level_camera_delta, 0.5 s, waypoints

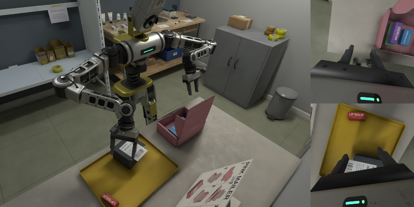R -113 713 533, -10 90 -43, -97 0 23, 86. L 265 682 986, 24 93 -29, -77 0 -64, 50. Base. Camera 1684, 3 62 78, 100 -4 0

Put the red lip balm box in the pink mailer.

R465500342497537501507 L500500500500500500500 B500500500
